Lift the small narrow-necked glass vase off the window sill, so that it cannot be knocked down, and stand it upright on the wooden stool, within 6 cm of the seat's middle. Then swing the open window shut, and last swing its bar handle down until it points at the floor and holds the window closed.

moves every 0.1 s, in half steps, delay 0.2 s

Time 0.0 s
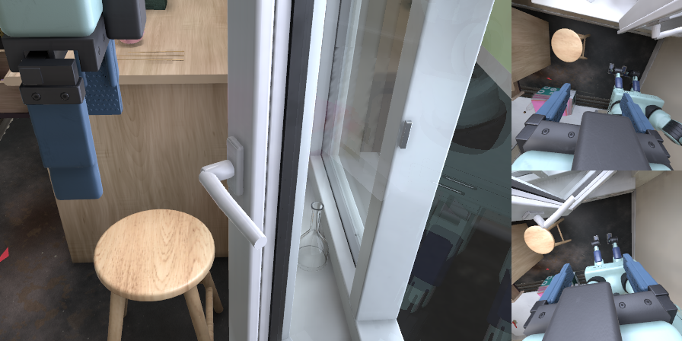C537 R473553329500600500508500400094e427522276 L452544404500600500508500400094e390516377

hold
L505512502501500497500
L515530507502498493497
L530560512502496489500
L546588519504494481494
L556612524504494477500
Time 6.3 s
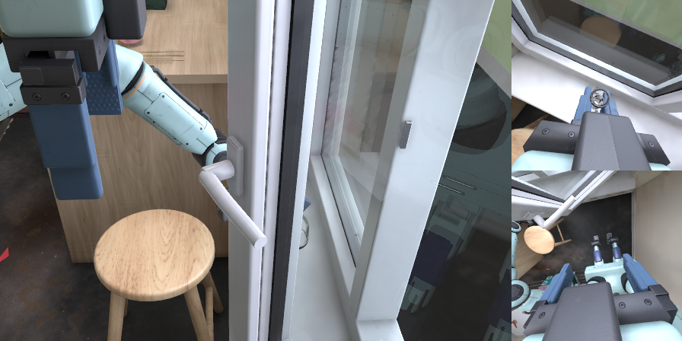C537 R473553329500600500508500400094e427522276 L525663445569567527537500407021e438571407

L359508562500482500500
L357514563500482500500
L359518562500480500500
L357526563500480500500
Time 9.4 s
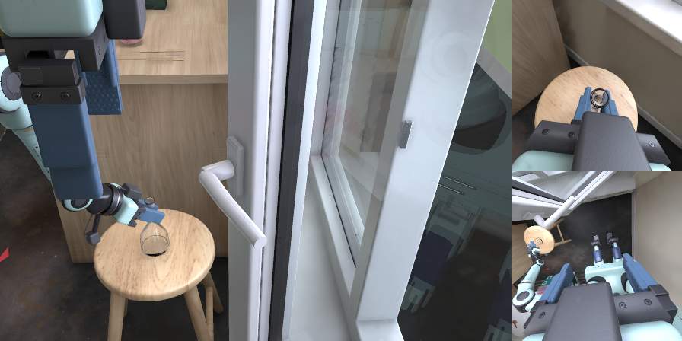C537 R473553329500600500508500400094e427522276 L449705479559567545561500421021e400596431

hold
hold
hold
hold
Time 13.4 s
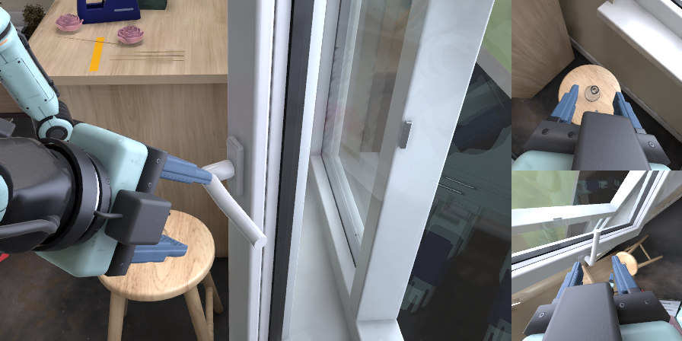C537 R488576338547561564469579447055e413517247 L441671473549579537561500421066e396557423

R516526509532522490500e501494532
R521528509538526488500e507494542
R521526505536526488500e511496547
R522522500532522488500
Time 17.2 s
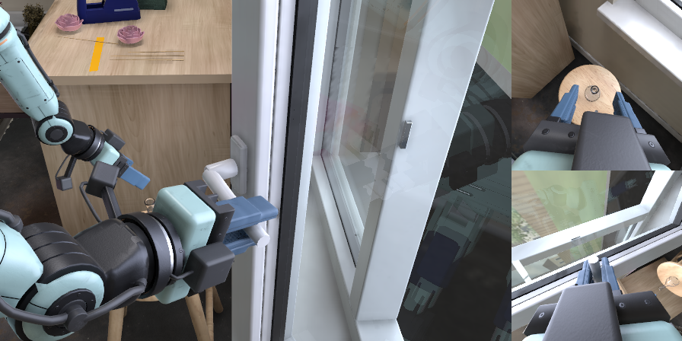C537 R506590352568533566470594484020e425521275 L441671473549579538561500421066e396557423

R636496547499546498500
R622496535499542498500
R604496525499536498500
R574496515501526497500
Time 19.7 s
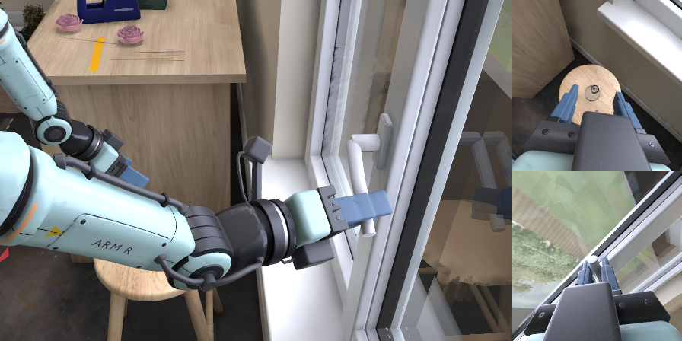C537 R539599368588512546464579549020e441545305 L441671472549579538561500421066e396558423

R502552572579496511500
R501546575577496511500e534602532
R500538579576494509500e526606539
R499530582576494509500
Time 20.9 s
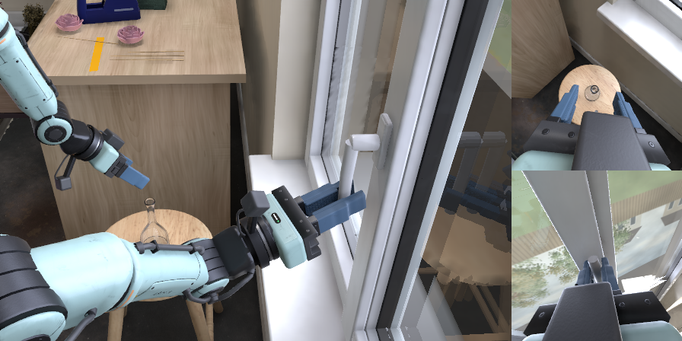C537 R538609387589473537460495592019e453580315 L441671472549579538561500421066e396557423

hold
hold
R501502519503496501500
R501498504500500500520
R500498500
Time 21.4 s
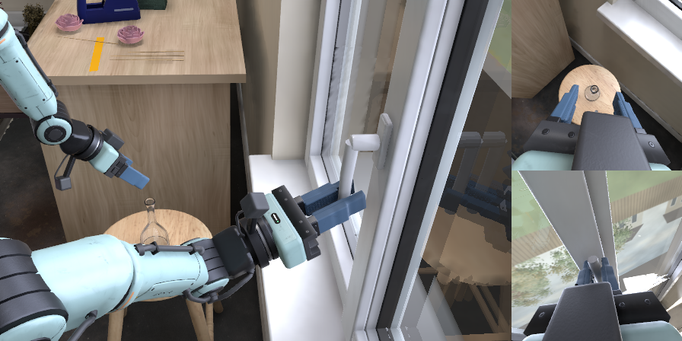C537 R538609387589473537460494592020e453582315 L441671472549579538561500421066e396557423

R496500491500502500515
R471506479
R445510478500500500509e492462497
R414518477
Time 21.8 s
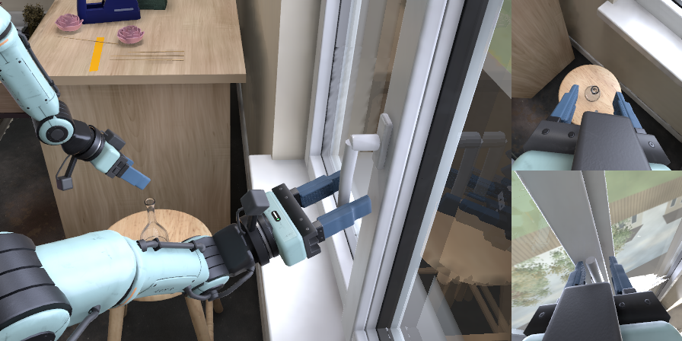C537 R538608387589473537461495592046e453581315 L441672473549579537561500421066e396557423

R394520474500500500505
R394518470
R406516474
R437510481
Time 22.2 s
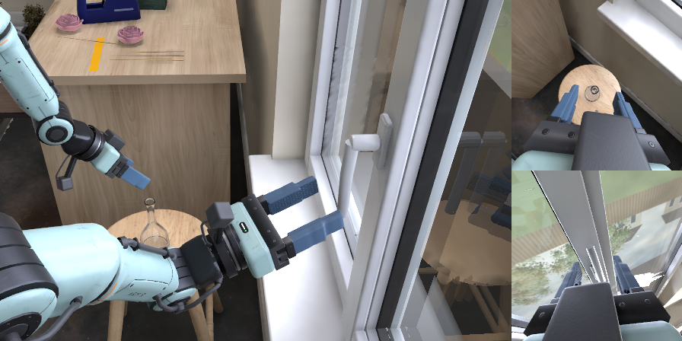C537 R526611383589473537461495592060e452574314 L441672473549579537561500421066e396558423

R464506490
hold
hold
hold
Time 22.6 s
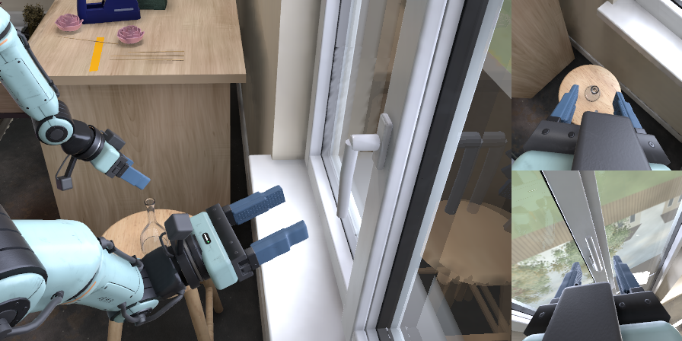C537 R516612380589473537461494592060e450570314 L441671473549579537561500421066e396557423

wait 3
R500502500
hold
hold
R500502500
hold
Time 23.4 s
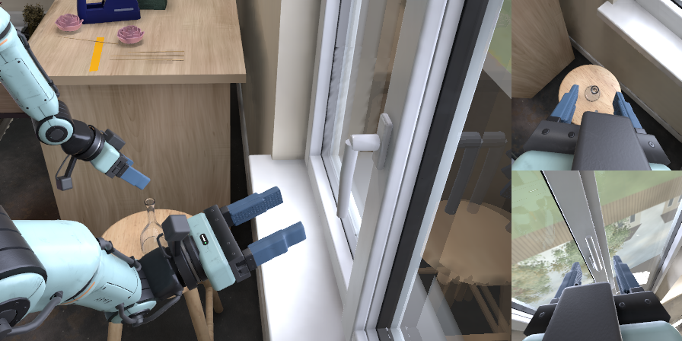C537 R515613380589473537461494592060e450570314 L441671473549579537561500421066e396557423

hold
hold
hold
hold
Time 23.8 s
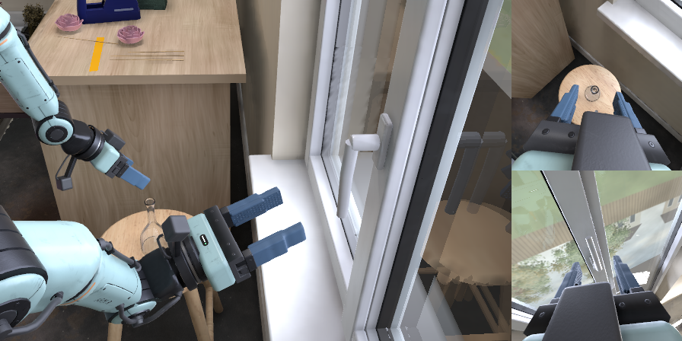C537 R515613380589473537461494592060e450571314 L441671473549579537561500421066e396557423

hold
hold
hold
hold
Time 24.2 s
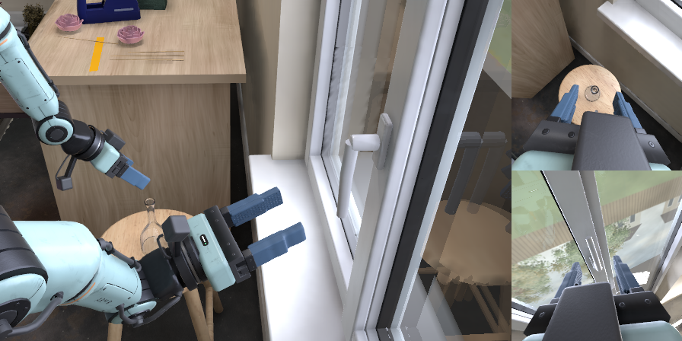C537 R515613380589473537461494592060e450571314 L441671473549579537561500421066e396557423

done
